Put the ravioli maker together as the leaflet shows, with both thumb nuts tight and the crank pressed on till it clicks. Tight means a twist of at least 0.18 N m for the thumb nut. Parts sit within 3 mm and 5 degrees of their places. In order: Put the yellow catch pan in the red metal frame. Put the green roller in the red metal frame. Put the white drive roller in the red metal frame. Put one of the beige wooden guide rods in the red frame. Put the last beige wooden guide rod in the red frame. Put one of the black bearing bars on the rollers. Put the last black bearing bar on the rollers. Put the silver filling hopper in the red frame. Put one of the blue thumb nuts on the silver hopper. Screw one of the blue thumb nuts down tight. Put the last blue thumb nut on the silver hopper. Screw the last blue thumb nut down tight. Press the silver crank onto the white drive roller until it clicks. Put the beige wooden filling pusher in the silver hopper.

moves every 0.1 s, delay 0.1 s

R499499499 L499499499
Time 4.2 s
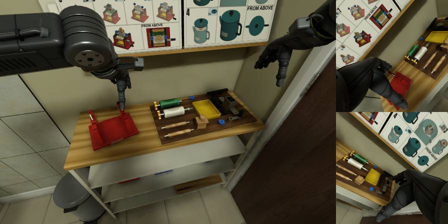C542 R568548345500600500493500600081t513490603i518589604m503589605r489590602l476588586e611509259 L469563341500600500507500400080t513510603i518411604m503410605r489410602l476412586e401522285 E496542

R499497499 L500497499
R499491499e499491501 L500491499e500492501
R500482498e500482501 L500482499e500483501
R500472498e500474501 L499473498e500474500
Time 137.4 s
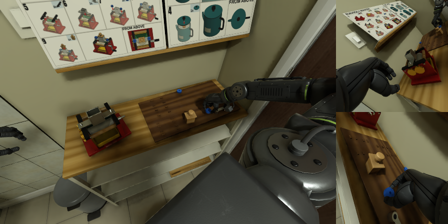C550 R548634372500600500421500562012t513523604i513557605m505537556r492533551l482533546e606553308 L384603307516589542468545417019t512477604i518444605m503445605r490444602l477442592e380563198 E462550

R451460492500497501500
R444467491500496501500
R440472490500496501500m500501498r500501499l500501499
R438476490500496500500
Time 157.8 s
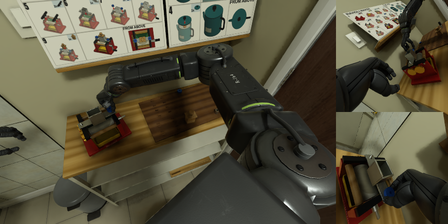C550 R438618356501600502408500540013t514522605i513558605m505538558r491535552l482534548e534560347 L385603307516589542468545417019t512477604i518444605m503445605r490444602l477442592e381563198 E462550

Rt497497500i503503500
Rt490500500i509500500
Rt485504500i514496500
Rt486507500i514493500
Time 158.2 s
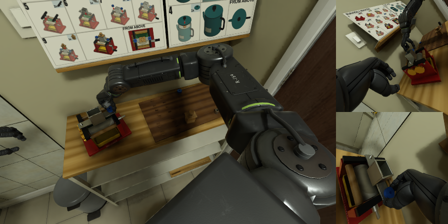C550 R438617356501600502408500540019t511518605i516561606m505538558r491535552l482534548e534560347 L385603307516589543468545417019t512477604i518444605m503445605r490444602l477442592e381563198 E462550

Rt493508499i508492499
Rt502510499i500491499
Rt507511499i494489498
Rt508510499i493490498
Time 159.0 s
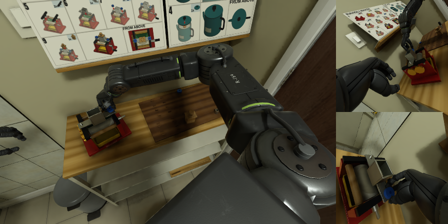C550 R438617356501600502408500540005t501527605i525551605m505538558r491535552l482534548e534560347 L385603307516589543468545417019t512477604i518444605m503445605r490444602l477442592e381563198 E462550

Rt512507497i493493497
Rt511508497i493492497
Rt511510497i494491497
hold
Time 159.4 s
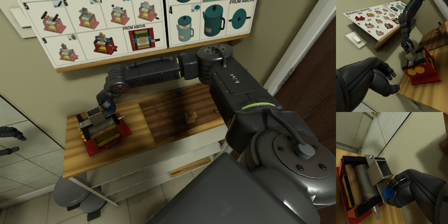C550 R438618356501600502408500540011t508523604i518556605m505538558r491535552l482534548e534560347 L385603307516589542468545417019t512477604i518444605m503445605r490444602l477442592e381563198 E462550

Rt507511497
Rt503498500i498502500
Rt502495500i498504500
Rt500496500i500504500
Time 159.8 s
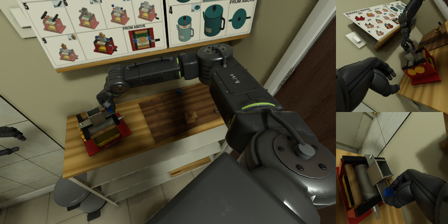C550 R438618356501600502408500540014t514521605i513559605m505538558r491535552l482534548e534559347 L385603307516589542468545417019t512477604i518444605m503445605r490444602l477442592e381563198 E462550

Rt493498500i506501500
Rt487502500i513498500
Rt485506500i515494500
R501500499t489508500i510493500
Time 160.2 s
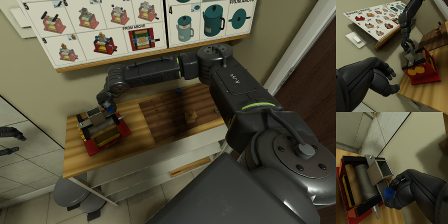C550 R438617356501600502408500540018t508519605i519561606m505538558r491535552l482534548e534560347 L385603307516589543468545417019t512477604i518444605m503445605r490444602l477442592e381563198 E462550

Rt497509499i502491499
Rt506511499i496490498
Rt509511498i494489497
Rt510507499i495493498
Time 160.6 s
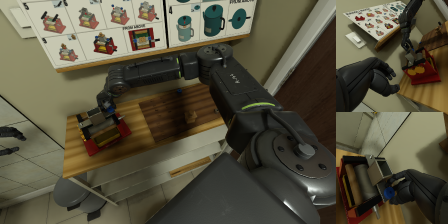C550 R438618356501600502408500540004t499528604i527551605m505538558r491535552l482534548e534560347 L385603307516589542468545417019t512477604i518444605m503445605r490444602l477442592e381563198 E462550

Ri495494498
Rt510506499i494494498
Rt510507499i493494498
Rt511507498i493494497
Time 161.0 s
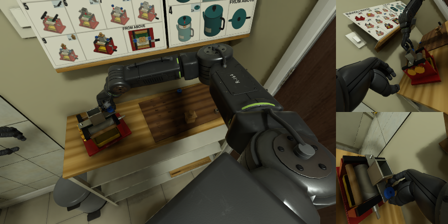C550 R438618356501600502408500540006t502526604i525552605m505538558r491535552l482534548e534560347 L385603307516589542468545417019t512477604i518444605m503445605r490444602l477442592e381563198 E462550

Rt511508497i493493497
Rt511510497i494492497
Rt510511497i495490497
Rt508511497
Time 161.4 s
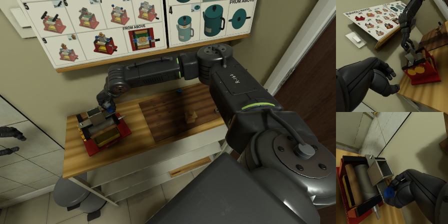C550 R438618356501600502408500540012t509523604i517556605m505538558r491535552l482534548e534560347 L385603307516589542468545417019t512477604i518444605m503445605r490444602l477442592e381563198 E462550

Rt504499500i498501500
Rt502496500i499504500
Rt501496500
Rt496497500i504502500
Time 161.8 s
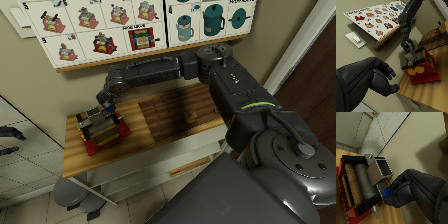C550 R438618356501600502408500540015t514521605i513559606m505538558r491535552l482534548e534560347 L385603307516589542468545417019t512477604i518444605m503445605r490444602l477442592e381563198 E462550

Rt489500500i510499500
Rt485505500i515495500
Rt486507500i512493500
Rt494509499i506492499
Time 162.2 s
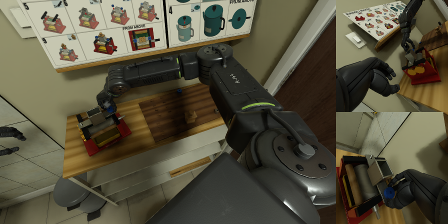C550 R438618356501600502408500540016t505520605i522559606m505538558r491535552l482534548e534560347 L385603307516589542468545417019t512477604i518444605m503445605r490444602l477442592e381563198 E462550

Rt503510499i498491498
Rt508511499i494489498
Rt510507500
Ri495493498
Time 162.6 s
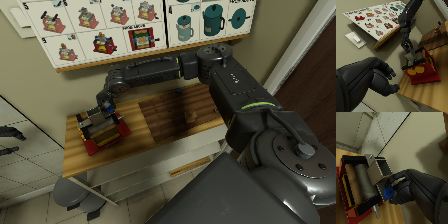C550 R438618356501600502408500540004t500528604i527551605m505538558r491535552l482534548e534560347 L385603307516589542468545417019t512477604i518444605m503445605r490444602l477442592e381563198 E462550

Rt509506499i494494497
Rt510506498i493494497
Rt511507498i493494497
Rt511508497i493493497
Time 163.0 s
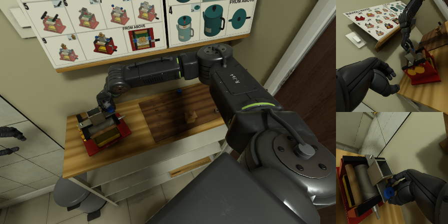C550 R438618356501600502408500540008t503526604i523554605m505538558r491535552l482534548e534560347 L385603307516589542468545417019t512477604i518444605m503445605r490444602l477442592e381563198 E462550

Rt512509497i494492497
Rt511510497i494491497
Rt510511497
Rt504500500i496499500
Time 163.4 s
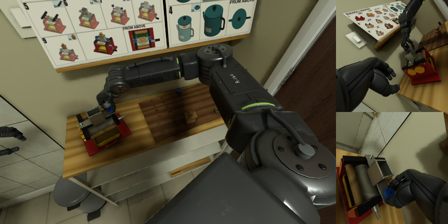C550 R438618356501600502408500540012t510523604i516557605m505538558r491535552l482534548e534560347 L385603307516589542468545417019t512477604i518444605m503445605r490444602l477442592e381563198 E462550

Rt502497500i498502500
Rt501496500i499504500
Rt498497500i502503500
Rt492499500i508500500
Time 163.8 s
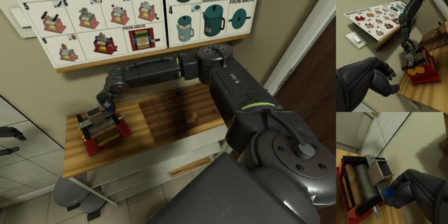C550 R438618356501600502408500540016t515520605i512560606m505538558r491535552l482534548e534560347 L385603307516589543468545417019t512477604i518444605m503445605r490444602l477442592e381563198 E462550

Rt486503500i513496500
Rt485507500i514493500
Rt491508499i509493499
Rt499509499i501492499
